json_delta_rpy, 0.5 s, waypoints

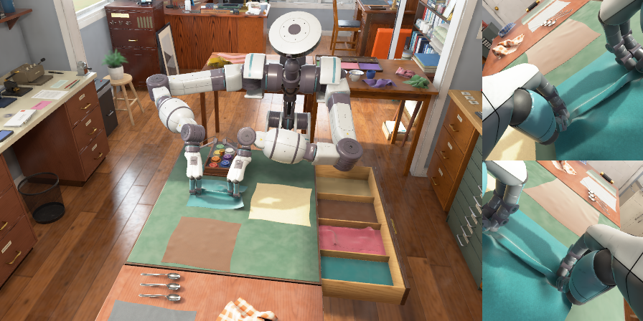R 690 -369 819, -1 0 -100, 99 12 -1, 0, tips 22 56 149, 29 75 153, 6 69 151. L 690 -202 819, -1 -1 -100, -100 10 1, 0, tips 21 -58 148, 29 -69 153, 6 -66 150. Base. Camera 1984 13 1849, -83 -12 -55, -14 99 0

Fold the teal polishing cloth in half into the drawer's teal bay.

{"right": {"position": {"x": -1.4, "y": -0.4, "z": -2.3}, "rotation": {"roll": -0.3, "pitch": 0.1, "yaw": 0.1}, "thumb": {"thumb_x": 4.0, "thumb_y": 23.9, "thumb_z": -11.9}, "index": {"index_x": 0.0, "index_y": -23.4, "index_z": -8.7}, "middle": {"middle_x": 0.5, "middle_y": -6.6, "middle_z": -1.3}}, "left": {"position": {"x": -2.4, "y": -0.2, "z": -0.9}, "rotation": {"roll": 0.1, "pitch": 0.2, "yaw": 0.0}, "thumb": {"thumb_x": 4.9, "thumb_y": -23.0, "thumb_z": -10.6}, "index": {"index_x": 0.3, "index_y": 21.1, "index_z": -8.9}, "middle": {"middle_x": 0.8, "middle_y": 6.0, "middle_z": -1.2}}, "base": {"forward": 0.0, "left": 0.1, "turn_left": 0.0}}
